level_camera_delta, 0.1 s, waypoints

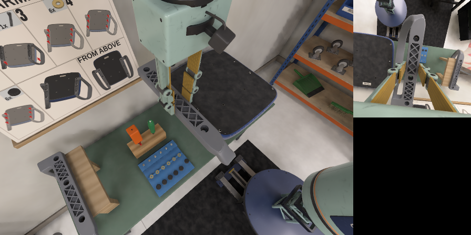R 2 339 250, -3 100 -1, -78 -3 -62, 46. Base. Camera 841, -1 87 50, 100 1 0

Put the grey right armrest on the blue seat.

R561500545502501497479 B500500500
